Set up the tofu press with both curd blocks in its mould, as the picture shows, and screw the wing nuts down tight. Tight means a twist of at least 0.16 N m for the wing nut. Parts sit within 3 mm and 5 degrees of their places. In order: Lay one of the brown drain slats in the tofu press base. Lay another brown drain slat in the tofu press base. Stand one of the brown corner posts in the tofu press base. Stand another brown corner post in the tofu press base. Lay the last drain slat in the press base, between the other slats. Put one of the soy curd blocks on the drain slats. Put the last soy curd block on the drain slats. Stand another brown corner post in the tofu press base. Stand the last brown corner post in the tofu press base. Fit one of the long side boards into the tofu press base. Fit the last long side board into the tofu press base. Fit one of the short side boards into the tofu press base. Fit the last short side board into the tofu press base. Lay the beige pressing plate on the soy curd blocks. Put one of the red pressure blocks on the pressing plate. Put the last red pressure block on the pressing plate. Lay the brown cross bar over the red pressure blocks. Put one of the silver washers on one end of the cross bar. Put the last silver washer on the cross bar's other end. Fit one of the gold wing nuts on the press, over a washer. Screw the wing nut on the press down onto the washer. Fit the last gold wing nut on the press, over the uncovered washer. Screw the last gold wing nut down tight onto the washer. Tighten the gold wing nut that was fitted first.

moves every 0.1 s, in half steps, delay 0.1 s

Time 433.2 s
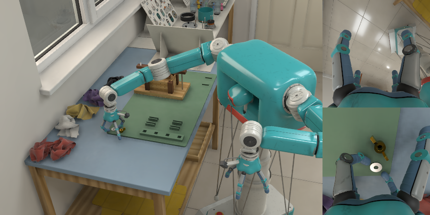C534 R421802647500600500409500459036t500476611i596500608m500525611r407500611e483737683 L558750495500600500416500555126t500573623i573500623m500427623r427500623e629701482

hold
hold
Rt500503500m500495500
Rt500503500
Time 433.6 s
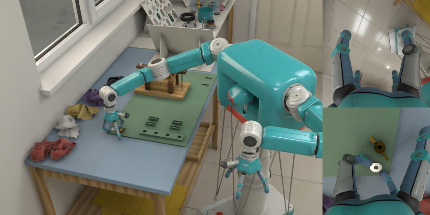C534 R421802647500600500409500459026t500480611i596500608m500520611r407500611e483737683 L558750495500600500416500555126t500573623i573500623m500427623r427500623e629701482

Rm500496500
Rt500503500m500496500
Rt500499500m500498500
Rt500501499i499500501m500497498r498500498
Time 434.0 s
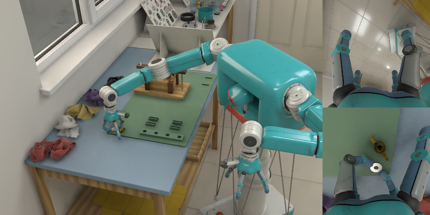C534 R421802647500600500409500458022t500482611i596500608m500518611r407500611e483737683 L558750495500600500416500555126t500573623i573500623m500427623r427500623e629701482

Rt500502498i495500504m500495497r501500500
Rr503500502
Rt500503499i495500504r503500503
Ri495500504r502500501
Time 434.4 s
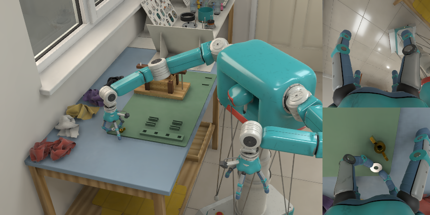C534 R421802647500600500409500459021t500482610i592500612m500517610r412500615e483737683 L558750495500600500416500555126t500573623i573500623m500427623r427500623e629701482

R502494501i495500504r501500500
R500486500i494500504r502500501
R500480500i494500504r505500503
R500476500i494500504m500495498r506500503
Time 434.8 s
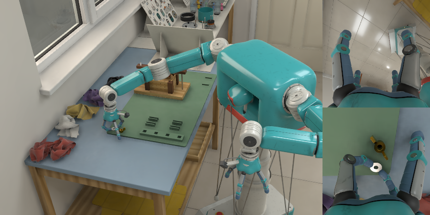C534 R420800647500600500409500459021t500482611i586500617m500517610r414500616e483737683 L558750495500600500416500555126t500573623i573500623m500427623r427500623e629701482

R502476501i494500503r505500503
R502476501t500503498i496500502r504500502
R501482503
hold
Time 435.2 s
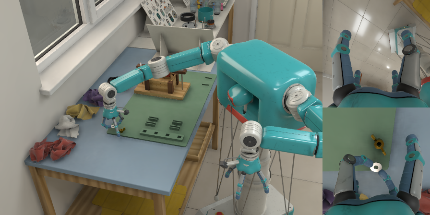C534 R420797647500600500409500459021t500482611i580500620m500517611r420500619e482735685 L558750495500600500416500555126t500573623i573500623m500427623r427500623e629701482

hold
hold
R502484501
R504470506
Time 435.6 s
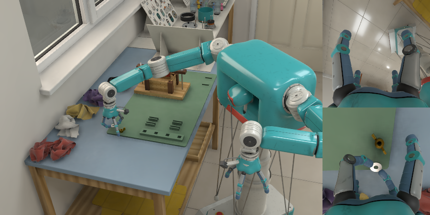C534 R421796648500600500409500458021t500482611i580500620m500517611r420500620e482735685 L558750495500600500416500555126t500573623i573500623m500427623r427500623e629701482

R506458511
R508452517
R514448528
R519450541
